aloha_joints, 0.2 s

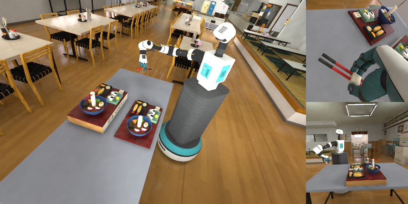R joints 20 73 92 108 -92 -66, 408 -468 923, -1 0 -100, 29 96 0, 19, tips 15 28 124, 24 62 125, 6 62 125, -10 42 56, -22 42 51. Torso joints 284. Base. Camera 1076 657 1602, -47 -61 -64, -86 49 17
[0.344, 1.267, 1.599, 1.881, -1.602, -1.150, 0.20, 0.015, 0.028, 0.124, 0.024, 0.062, 0.125, 0.006, 0.062, 0.125, -0.010, 0.042, 0.056, -0.022, 0.042, 0.051, 0.284, 0.000, 0.000, 0.000]

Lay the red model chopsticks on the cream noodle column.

[0.361, 1.224, 1.582, 1.838, -1.640, -1.145, 0.04, 0.017, 0.044, 0.119, 0.023, 0.054, 0.122, 0.005, 0.054, 0.123, -0.011, 0.042, 0.056, -0.021, 0.042, 0.051, 0.306, 0.000, 0.000, 0.000]
